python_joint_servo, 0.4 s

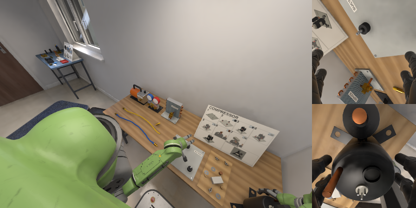R joints 26 -25 77 56 127 139 -111, 429 -367 138, 0 0 -100, -85 -52 0, 101, tips 19 -59 147, 18 58 147, -18 58 147, -18 -60 147. L joints -20 -38 42 107 12 -86 11, 467 113 136, 64 0 -77, -63 56 -53, 126, tips 18 74 147, 18 -74 147, -18 -74 147, -18 74 147. Torso joints 774. Base. Camera 97 50 819, 57 44 -69, 61 -79 0
right.servo_j([0.452, -0.428, 1.350, 0.971, 2.209, 2.432, -1.934])
right.gripper.move(0.101)
right.move_thumb(0.019, -0.059, 0.147)
right.move_index(0.018, 0.058, 0.147)
right.move_middle(-0.018, 0.058, 0.147)
right.move_ring(-0.018, -0.060, 0.147)
left.servo_j([-0.355, -0.669, 0.725, 1.874, 0.209, -1.509, 0.190])
left.gripper.move(0.126)
left.move_thumb(0.018, 0.074, 0.147)
left.move_index(0.018, -0.074, 0.147)
left.move_middle(-0.018, -0.074, 0.147)
left.move_ring(-0.018, 0.074, 0.147)
torso.move(0.774)
base.move(0.000, 0.000, 0.000)

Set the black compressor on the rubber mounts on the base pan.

right.gripper.move(0.083)
right.move_thumb(0.019, -0.051, 0.147)
right.move_index(0.018, 0.047, 0.147)
right.move_middle(-0.018, 0.046, 0.147)
right.move_ring(-0.018, -0.050, 0.147)
